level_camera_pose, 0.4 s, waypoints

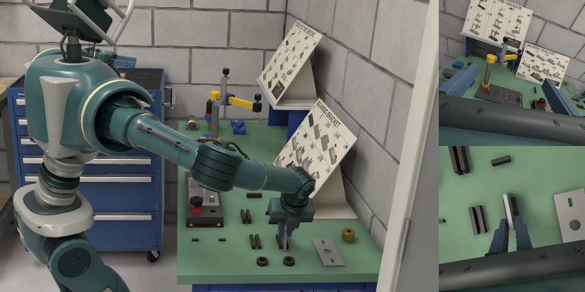R 205 698 1176, -3 90 43, 100 0 7, 13. L -302 393 1818, 99 12 11, 12 -8 -99, 110. Base. Camera 750, 1 36 93, 100 -4 0
R551675544497590543600500507013 L424598704599512511512492401110 B500500500

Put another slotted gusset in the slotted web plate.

R551674544497590543600500507000
